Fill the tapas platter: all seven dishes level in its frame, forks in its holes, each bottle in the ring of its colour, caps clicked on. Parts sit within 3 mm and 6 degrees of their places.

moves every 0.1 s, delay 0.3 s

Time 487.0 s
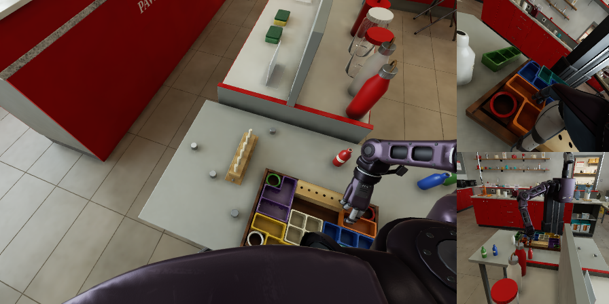C561 R597666292509600497462500408080t513493604i520586605m505586605r492534556l482533550e606568281

R499466501500505500500
R500455503500510500500
R501453505500520500500
R502460507500529501500
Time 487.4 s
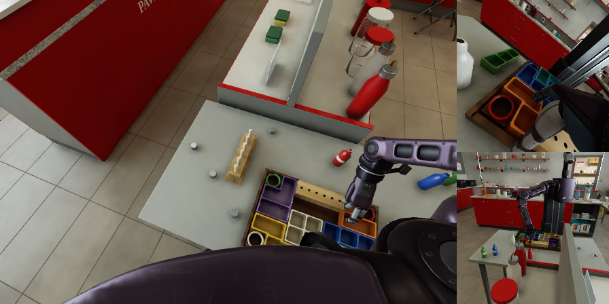C561 R596660292508600497459500409080t513494605i520586605m505586605r492534556l482533550e608564277

R502475509500535501500
R502489510501537501500
R502497510501538501500
R502499509501538501500
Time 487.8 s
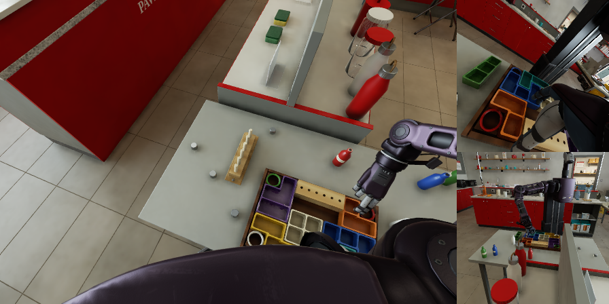C561 R597644295506600495432500427080t513494605i520586605m505586605r492534556l482533550e613557268

R502499510501538501500
R502500510502537500500
R502500510502537500500
R502499509502537500500
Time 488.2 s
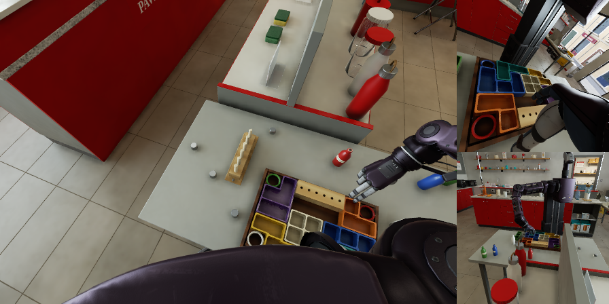C561 R598644298503600494407500463080t513494605i520586605m505586605r492534556l482533550e614556264

R502499508502537500500
R502499509502538500500
R501500509501537500500
R502499509501538499500
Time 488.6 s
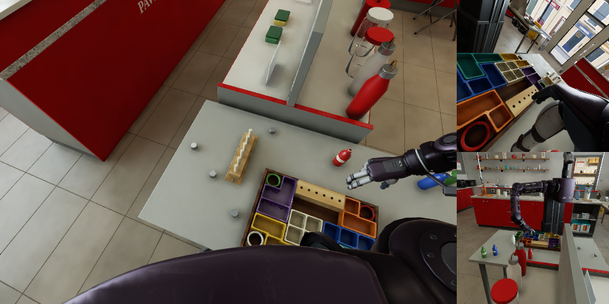C561 R599644302500600495401500512080t513494605i520586605m505586605r492534556l482533550e615554259

R501499509501537499500
R501499509502537499500
R501500509502537499500
R502500509501536498500e501497491
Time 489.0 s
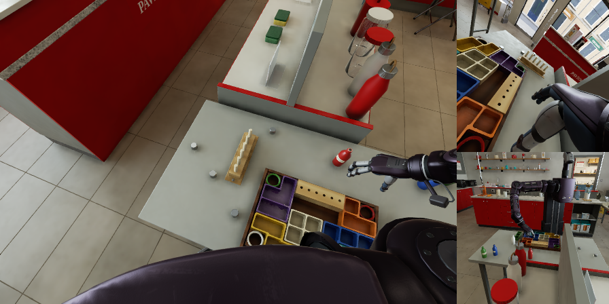C561 R600644306499600497419501559080t513494605i520586605m505586605r492534556l482533550e616551253

R501500508500531498500e501497496
R500499508501525499500
R499499507501521500500
R498502506501517500500
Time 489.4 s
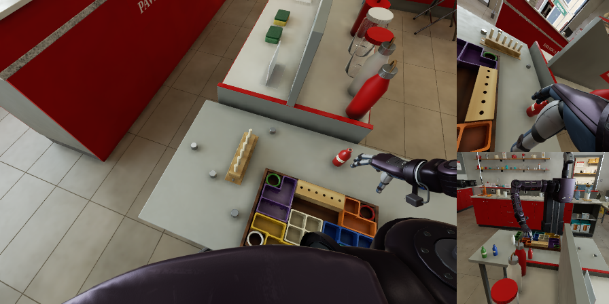C561 R602644309499600499456501590080t513494605i520586605m505586605r492534556l482533550e617548249

R498504505500513499500
R499504502500507499500
hold
hold
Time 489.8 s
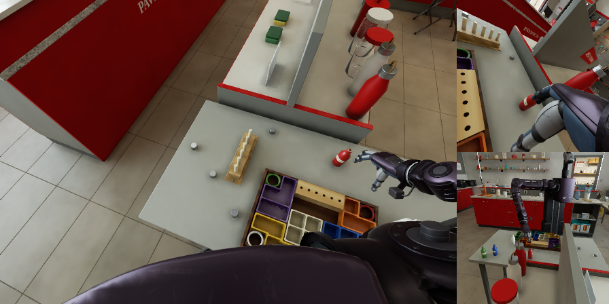C561 R602645312499600500481500598080t513494605i520586605m505586605r492534556l482533550e616545253

R498499500500500500500
hold
B500500498
B499502490
B498505477
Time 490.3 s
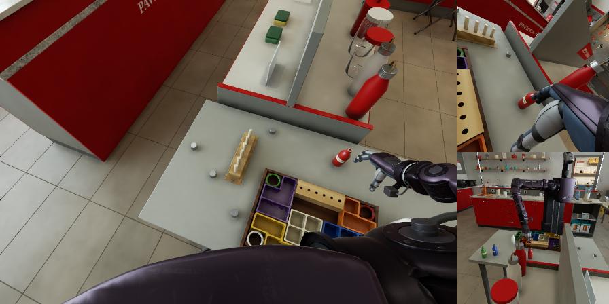C561 R602646312500600500485500599080t513494605i520586605m505586605r492534556l482533550e616546255

B497508461
B496510448
B495513437
B495515429
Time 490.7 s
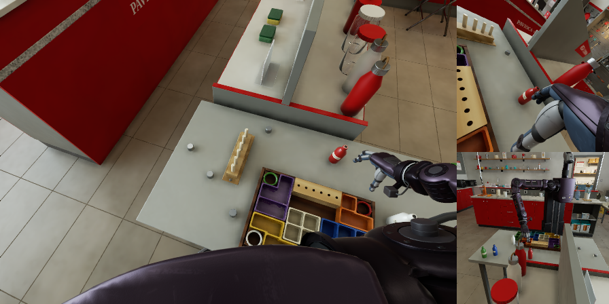C561 R602646311500600500485500599080t513494605i520586605m505586605r492534556l482533550e615545256

B495515425
B495515424
B495515425
R499500501 B495514433
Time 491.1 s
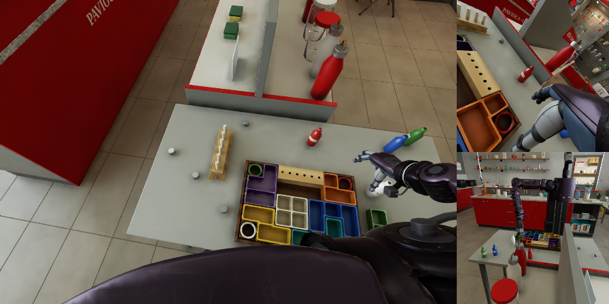C561 R602646312500600500485500599080t513494605i520586605m505586605r492534556l482533550e616545255

B496512440
B497509453
B497507466
B498503483
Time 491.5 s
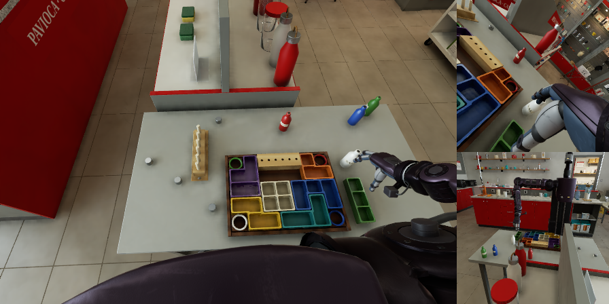C561 R602646312500600500485500599080t513494605i520586605m505586605r492534556l482533550e616546255

hold
hold
hold
hold
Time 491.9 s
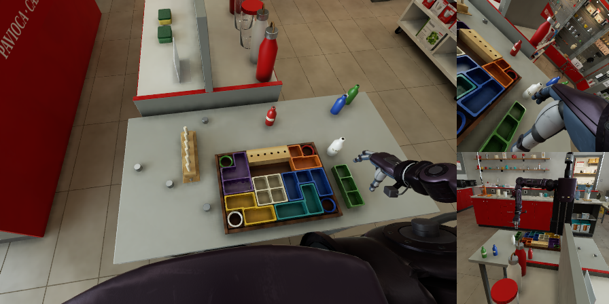C561 R602646312500600500485500599080t513494605i520586605m505586605r492534556l482533550e616546255

hold
hold
hold
hold
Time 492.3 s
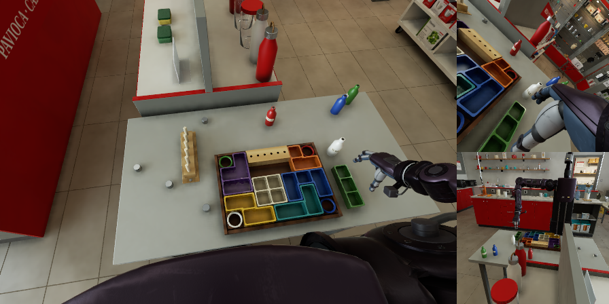C561 R602646312500600500485500599080t513494605i520586605m505586605r492534556l482533550e616546255

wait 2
R498500501
R498503501
R498512501
R499522501
R499533501
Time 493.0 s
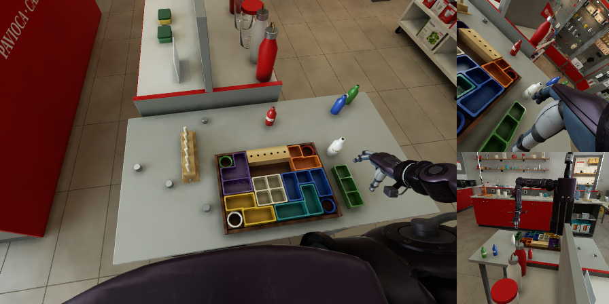C561 R602646312500600500485500599080t513494605i520586605m505586605r492534556l482533550e616546255

R498537501
R498530501
R498519500
hold
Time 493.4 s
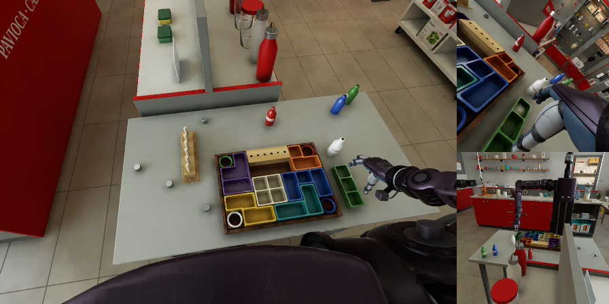C561 R602656312500600500485500599080t513494605i520586605m505586605r492534556l482533550e616552258

R499502499
hold
hold
hold
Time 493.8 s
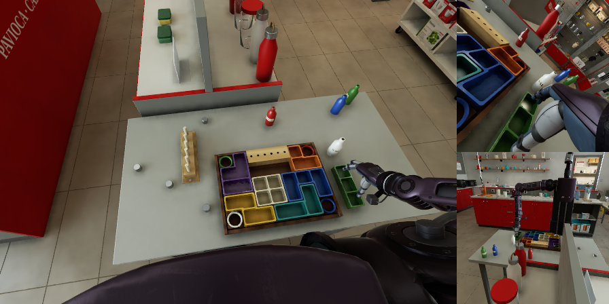C561 R602662312500600500485500599080t513494605i520586605m505586605r492534556l482533550e615559261

hold
hold
R497499501
hold
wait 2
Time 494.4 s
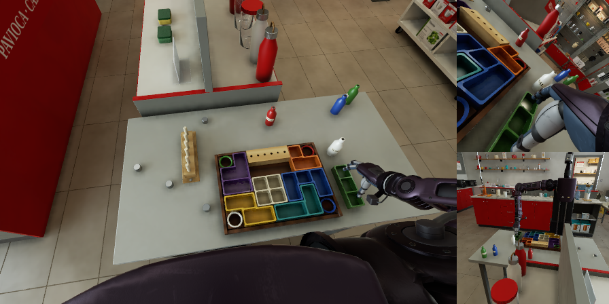C561 R602662312500600500485500599080t513494605i520586605m505586605r492534556l482533550e615559261

R498503500t500504500i500495500m501495500
R498507500
R499514500i500497500m501500500
R499519500t500510501i500495501m500496500r500500499
R499518500t499500500i500499500m499500500
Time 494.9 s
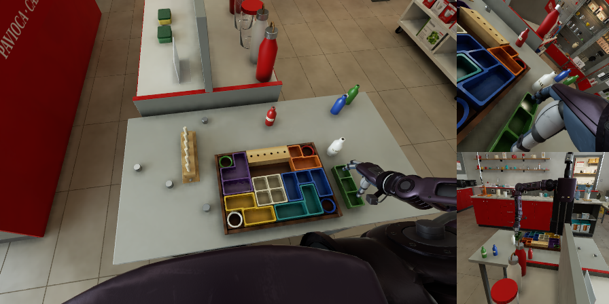C561 R602663312500600500485500599078t513494605i520585605m505585605r492534556l482533550e615559261

R499512500t500508501i500495501m499494500
R499506500t500496499i500502500m499500500
Rm501500500
Rm501502500
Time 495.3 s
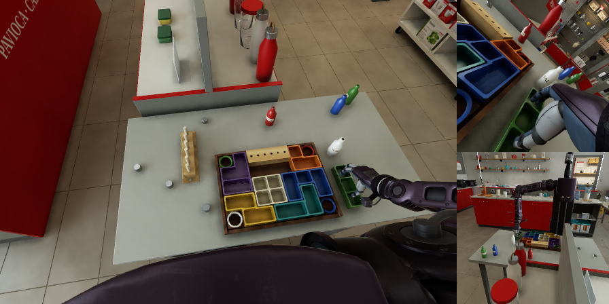C561 R602670312500600500485500599066t513501605i520579606m505581605r492534555l482533550e613565264

hold
hold
Rt502514500i498491500m498487500
Rt503527500i498483501m497487501
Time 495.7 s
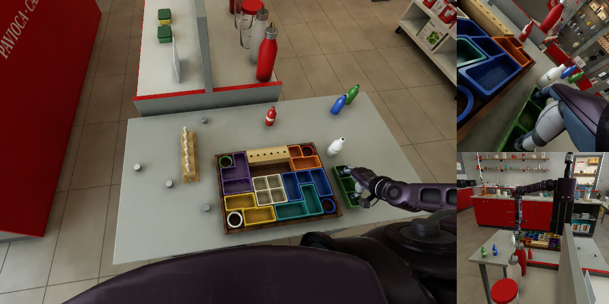C561 R602671312500600500485500599070t513498604i520580606m506581605r492534555l482533550e613566264

Rt503532499i500483500m497486499
Rt503528498i501483499m499484497
Rt502533494i502483498m499484496
Rt501533494m499484496
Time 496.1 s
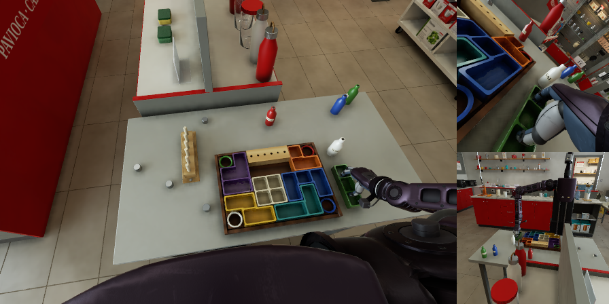C561 R602671312500600500485500599050t514510605i518572606m503572606r492534555l482533550e613566264

Rt500533494i501483498m499484496
hold
Rm500484496
hold
hold
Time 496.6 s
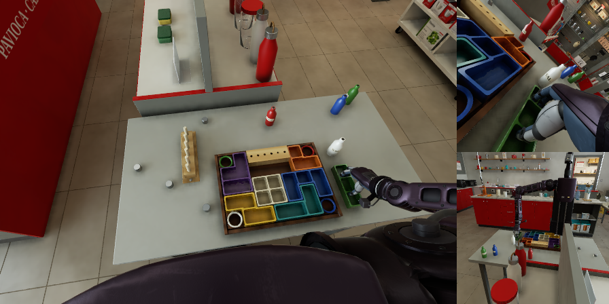C561 R602671312500600499485500599048t514510607i521571606m502571606r492534555l482533550e613566264

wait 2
Re501503493
hold
Re501505491
hold
Re501504490
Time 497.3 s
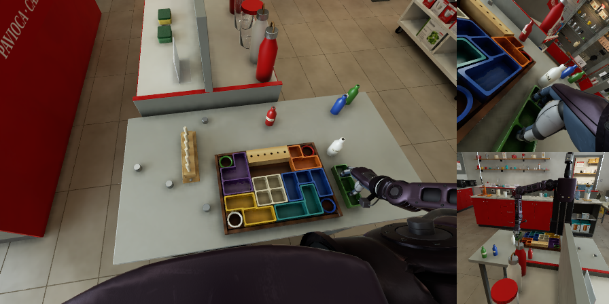C561 R602671312500600499485500599048t514510607i521571606m502571606r492534555l482533550e613566264

hold
Re500507491
Re500506490
Re500507489
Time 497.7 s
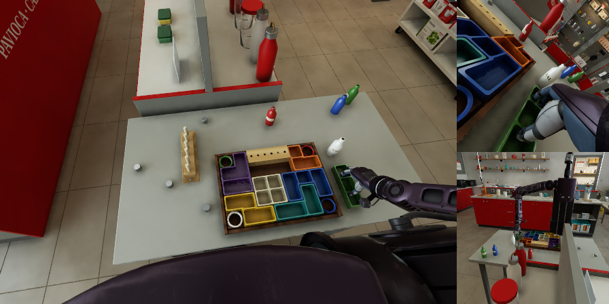C561 R602671312500600499485500599048t514510607i521571606m502571606r492534555l482533550e613567261

Re500507490
Re500507490
Re500506490
R498497501e500504493
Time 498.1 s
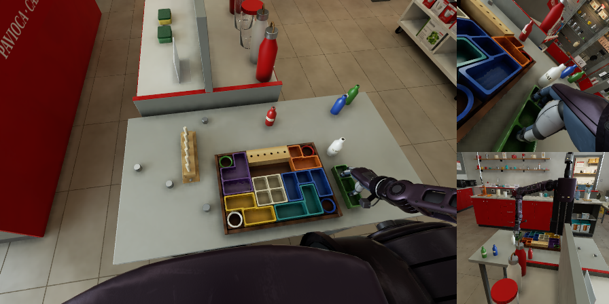C561 R602671312500600500485500599048t513510607i522570606m501571606r492534555l482533550e614569257

R497491501e501496497
R494481502500497500500
R486467504500491499500
R476457507500484499500
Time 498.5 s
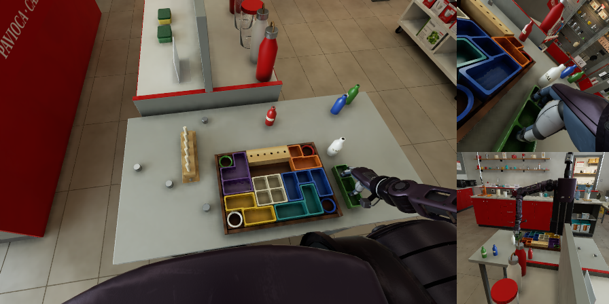C561 R602670312500600500485500599048t513510607i522570606m501571606r492534555l482533550e614570254

R462457510500475500500e499456529
R451463511500468501500
R445476511499464501500
R446488512499463500500
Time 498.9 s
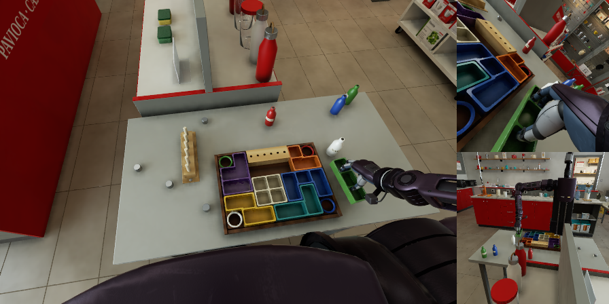C561 R594656314501600500466500594048t513510607i522570606m501571606r492534555l482533550e615554262

R446497512499463500500
R447499513500463500500
R444499513500462500500
R443499513500462500500
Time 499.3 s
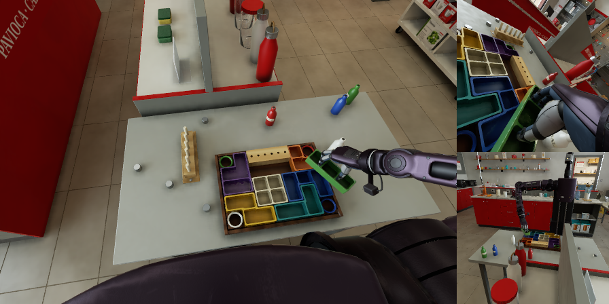C561 R577649317501600499431501572048t513510607i522570606m501571606r492534555l482533550e615556261

R445499513500463500500
R446500512500463501500
R452505510500467500500e466530538
R460511508500472500500e467523534
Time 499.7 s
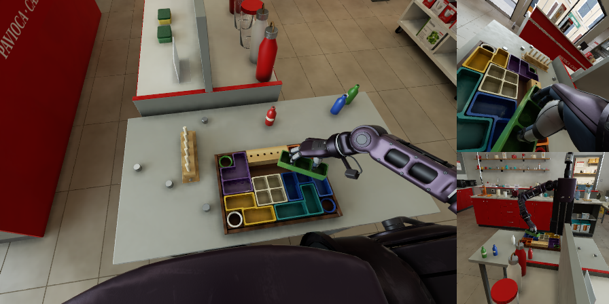C561 R554649323501600499403502524048t513510607i522570606m501571606r492534555l482533550e605586264

R474514505500482500500
R486513502500491500500
R496509499
hold
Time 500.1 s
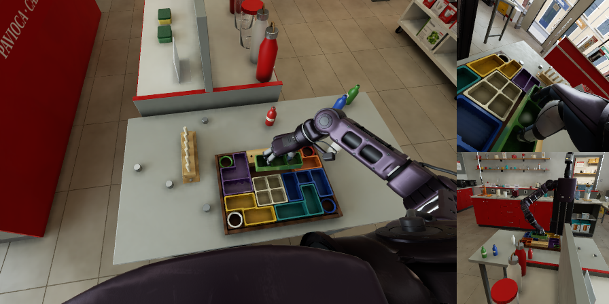C561 R539653326501600500401501486048t513510607i522570606m501571606r492534555l482533550e593597276

hold
hold
hold
hold
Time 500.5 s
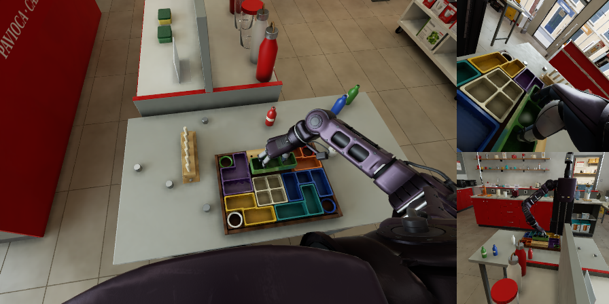C561 R538656326501600500401501484048t513510607i522570606m501571606r492534555l482533550e591598277

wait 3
R499502499
R499505498500501500500
R499509498
R499511498500501499500
R499511498
R499508499
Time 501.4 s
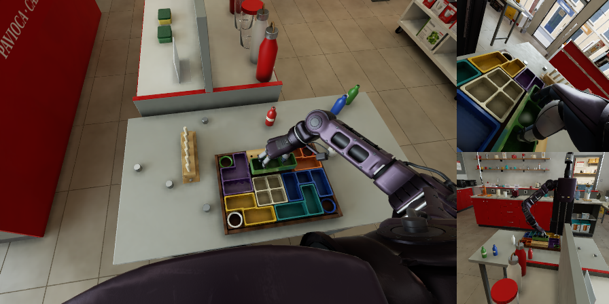C561 R538657326501600500401501485048t513510607i522570606m501571606r492534555l482533550e591599276

R499504500
R499501500
hold
hold
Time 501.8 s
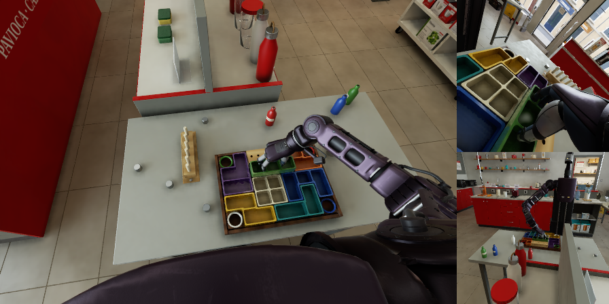C561 R538661326502600500401502486048t513510607i522570606m501571606r492534555l482533550e590600276

R499503499
R499507500
R499511500501501501500
R499512500
R499511499
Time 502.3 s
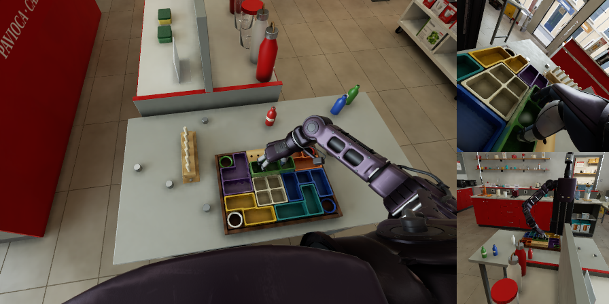C561 R538662326502600500401502485048t513510607i522570606m501571606r492534555l482533550e589601276

R499507499
hold
hold
hold
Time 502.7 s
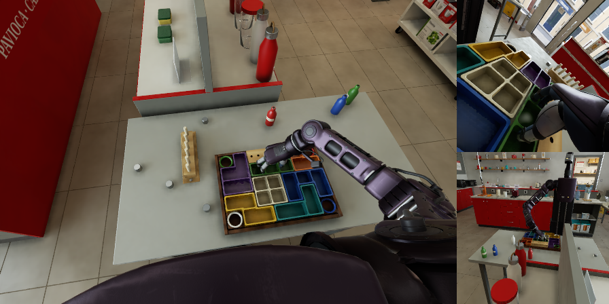C561 R538667326501600500401501486048t513510607i522570606m501571606r492534555l482533550e588603276

Rt500517499i500492500m500492499
Rt500499500i500499500m500499500
Rt500498500i500502500m500502500
Rt500497500i500504500m500504500
Rt500492499i500513499m500515499
Rt500487498i499512500m502516500
Rt500487497i498509499m503511499
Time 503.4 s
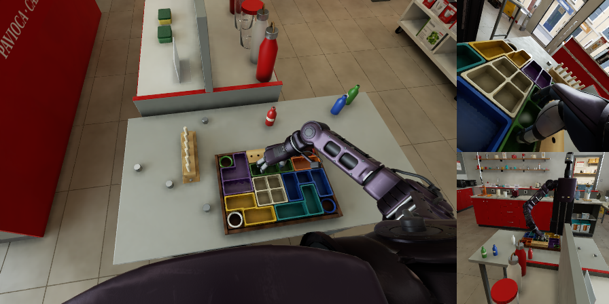C561 R538667326501600501401501486053t513507607i522572606m501572606r492534555l482533550e588603276

Rt499493498i498504499
Rt499497499m502500500
Rt500498500i500502500
Ri500501500m501500500
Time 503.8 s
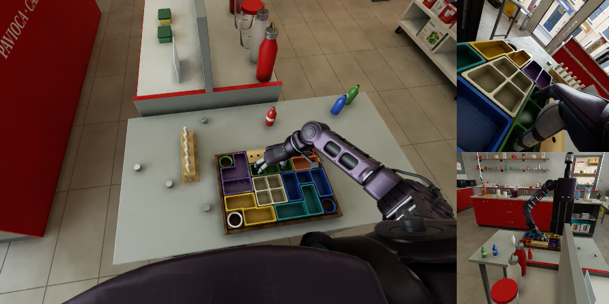C561 R538667326501600501401501486079t513495605i521585606m503587605r492534555l482533550e588603276

Rt500499500
hold
hold
R499493500
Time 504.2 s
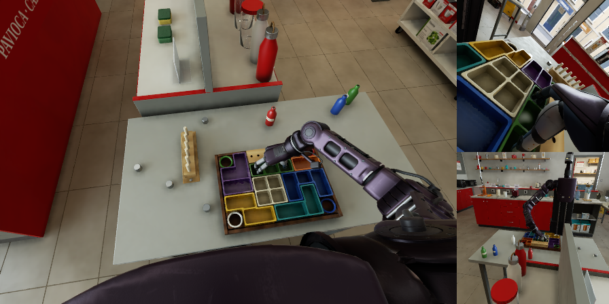C561 R538667326501600501401501486081t513492604i520587605m505587605r492534555l482533550e588603276

R498483500
R491467504500503500500
R480456508500507500500
R463453516500514500500
R448460523500519500500
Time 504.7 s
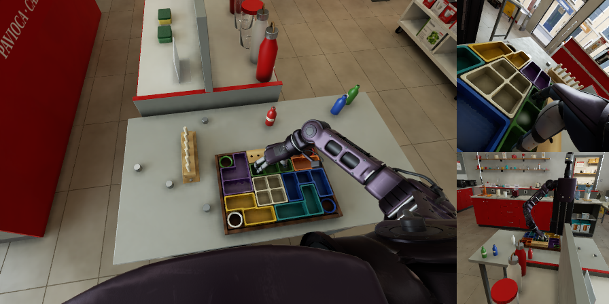C561 R538664326501600501401501486081t513492604i520587605m505587605r492534555l482533550e589602276

R437475529500523501500
R433489531500525501500
R432497531500526501500
R433500530500526500500
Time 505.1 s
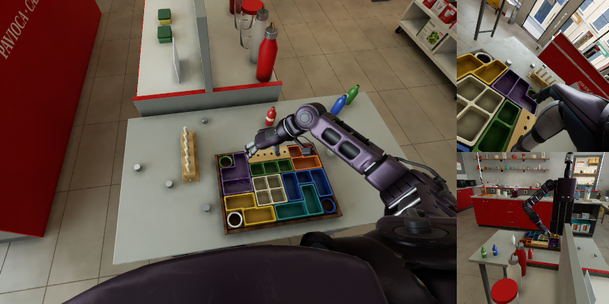C561 R523647333502600501400502506081t513492604i520587605m505587605r492534555l482533550e583601284

R433500530500526501500
R433500530501526501500
R434500530501526500500
R435501529501525500500
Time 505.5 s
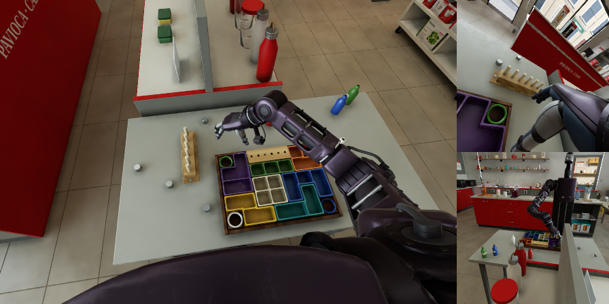C561 R497646345501600499408501539081t513492604i520587605m505587605r492534555l482533550e562607292

R442507526501522500500
R450513521501519500500
R469516513501512500500
R485515505501506500500
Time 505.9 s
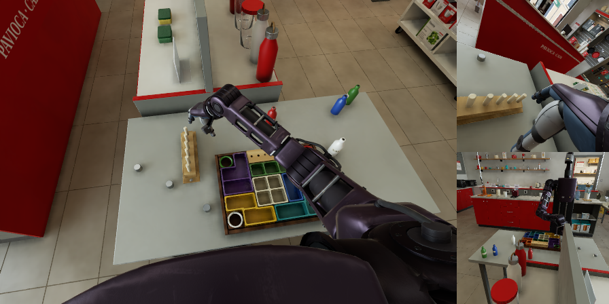C561 R473646357500600499426501567081t513492604i520587605m505587605r492534555l482533550e536607298

R497510501
hold
hold
hold
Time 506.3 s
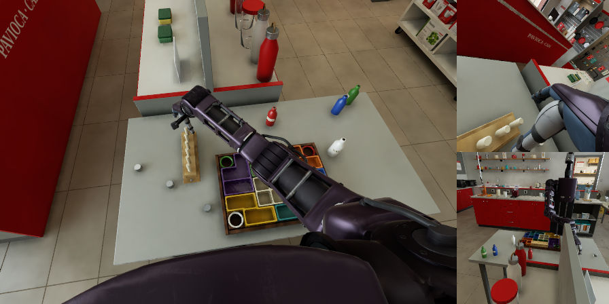C561 R462651362500600499436500577081t513492604i520587605m505587605r492534555l482533550e526605298

R499504499t500505500i500495500m500494500
R499507498t500512500i500489500m500488500
R500513498501500499500t500513500i500489500m500488500
R500517498t500512500i500489500m500488500
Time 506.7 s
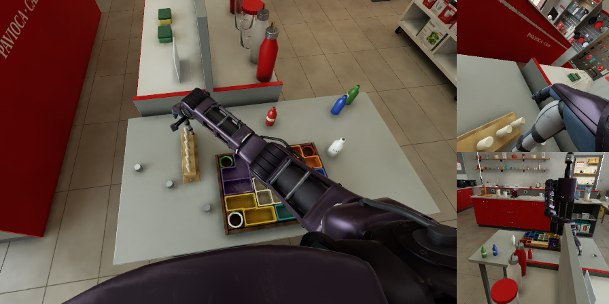C561 R462652362500600500436500577081t513492604i520587605m505587605r492534555l482533550e526605298

R500516498t500513500i500488500m500488500
R500511498t500513500i500489500m500488500e500500500
R500506498t500511500i500489500m500488500e502499501
R500502499t500509499i499496499m500496499
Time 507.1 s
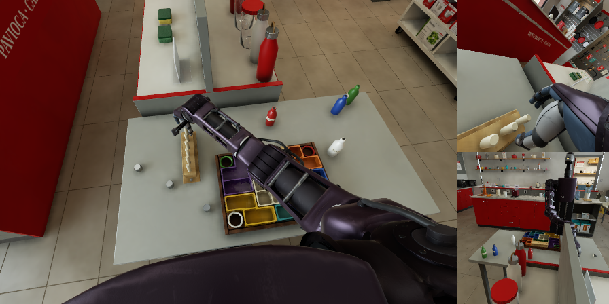C561 R462658361501600500436500577049t513509604i520570606m505570605r492534555l482533550e524606297

Rt500501500i500495500m500496500
Rt500503499i500496499m500497499
Rt502517495i499489498m500490497r500501498l501500499
Rt501508498i500496499m500497499r500501500l501500500
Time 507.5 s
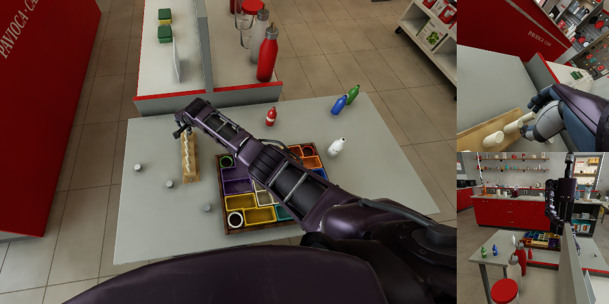C561 R462659361501600500436500577029t513520604i520561605m505561605r492534555l482533550e525606297

Rt500499501i500499501m500498501r500500501l500500501
Rt499496503i501500501m500499502l500500501
hold
Rt499502501i500496500m500496501
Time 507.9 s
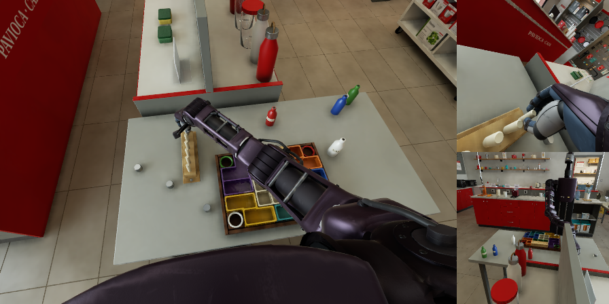C561 R462659361501600500436500577014t514528602i520554604m505555604r492534555l482533549e525605297

Rt500504500i500496500m500496500
Rt500505500i500496500m500495500
Rt500505500i500496500m500495500
Rt500504500i500496500m500495500
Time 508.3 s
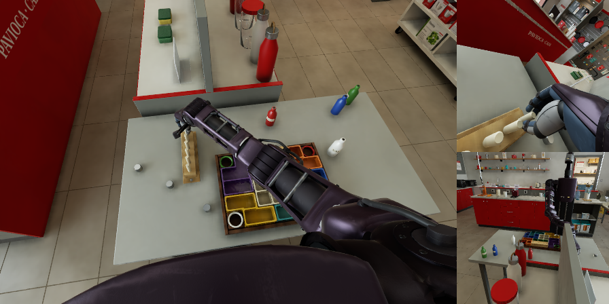C561 R462659361501600500436500577012t513527604i520551605m505551605r492534556l482533550e525605297

R499496499t500501500i499500500m500499500
R499489499t500506497i499499499m500498498r500500499
R501476499t501511496i499497498m500497497r500500497l500500498
R506461498t501513495i499495498m500495497l501500498
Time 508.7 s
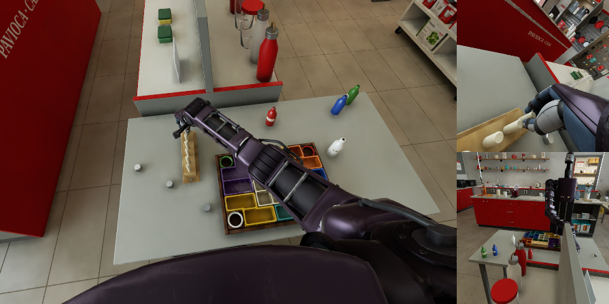C561 R462659361501600500436500577007t513529605i520549606m505548606r492534556l482533550e525605297

R518455495t501511496i499494498
R535456492r500500498l501500498e546498508
R552468488499501500500t501510497r500500498e565493509
R564483485498500500500r500500498l500500498e572494501
